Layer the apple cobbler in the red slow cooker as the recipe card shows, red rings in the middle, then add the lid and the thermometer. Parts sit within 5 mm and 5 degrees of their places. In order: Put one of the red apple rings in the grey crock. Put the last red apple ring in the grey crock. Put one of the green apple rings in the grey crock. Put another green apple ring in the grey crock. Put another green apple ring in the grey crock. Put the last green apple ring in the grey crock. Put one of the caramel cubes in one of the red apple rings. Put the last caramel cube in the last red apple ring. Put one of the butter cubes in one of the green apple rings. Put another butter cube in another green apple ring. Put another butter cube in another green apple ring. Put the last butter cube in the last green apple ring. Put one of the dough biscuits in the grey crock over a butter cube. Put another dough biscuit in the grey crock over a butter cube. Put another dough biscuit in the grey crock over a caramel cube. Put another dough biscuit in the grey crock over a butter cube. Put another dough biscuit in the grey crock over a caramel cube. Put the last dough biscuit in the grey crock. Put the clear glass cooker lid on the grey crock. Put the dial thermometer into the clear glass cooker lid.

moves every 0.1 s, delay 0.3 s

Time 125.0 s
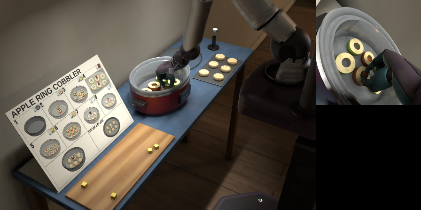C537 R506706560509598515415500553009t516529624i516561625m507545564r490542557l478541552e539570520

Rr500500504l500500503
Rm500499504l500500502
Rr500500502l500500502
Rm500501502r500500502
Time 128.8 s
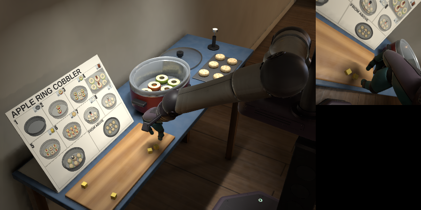C537 R495707481513598512432500573015t515526624i515568626m506543574r490540566l478539559e567605413

hold
R501502501
R502505501
R502508501500501500500
R502511501
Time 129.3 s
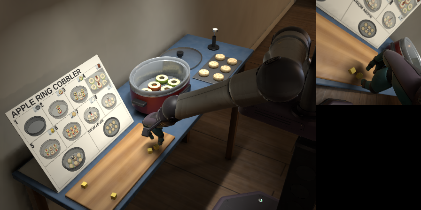C537 R495710480513598512432500573015t515526624i515568626m506543574r490540566l478539559e566606413

R501513501
R501513500e499515497
R501511500e500514497
R501509500e500511498
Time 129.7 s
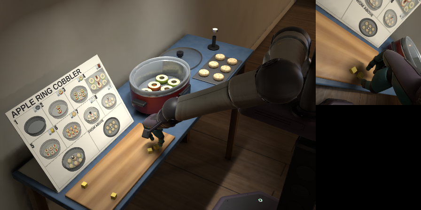C537 R495712480513598511433500574015t515526624i515568626m506543574r490540566l478539559e565608413

hold
hold
hold
hold
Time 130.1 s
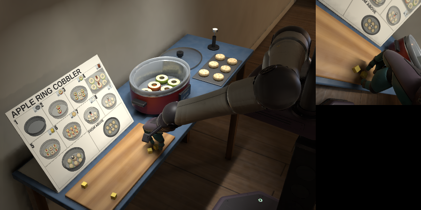C537 R495716480513598512433500574015t515526624i515568626m506543574r490540566l478539559e565612412

R500500501t500505500i500495500
hold
R500501502i500494500
Rt500504500i500494500
R500500501t500504500i500494500
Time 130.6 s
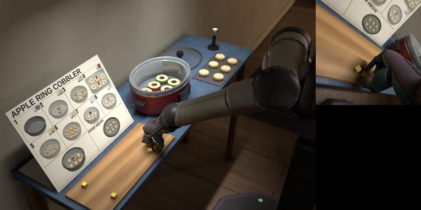C537 R495717480513598511433500574009t515529624i515564626m506543574r490540566l478539559e565612412

Rt500504500i501494500
Rt500502500i500496499
Rt501506498i501492497m500500497r500501498l501500499
Rt501507498r500500497l501500497
